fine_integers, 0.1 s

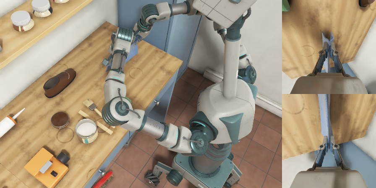R 614 -48 99, 31 1 -95, 95 4 31, 5. L 605 138 100, 31 1 -95, 95 5 31, 5. Camera 23 733 1052, 32 -47 -82, -78 -62 5
61381,-4779,9880,20095,20979,3299,493,60537,13802,10003,19993,21056,3231,477

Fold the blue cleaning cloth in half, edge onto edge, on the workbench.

58670,-5097,8049,19368,20225,4490,0,57826,13796,8157,19237,20250,4522,0
